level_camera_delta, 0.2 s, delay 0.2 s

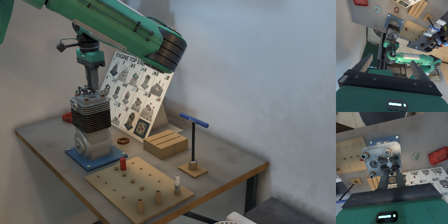R -259 373 1168, 0 100 0, -63 0 78, 21. L -169 51 1317, -28 83 -48, 79 -9 -61, 110. Base. Camera 610, 0 38 93, 100 1 0

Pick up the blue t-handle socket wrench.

R500497500500500500500 L500500500 B500500500
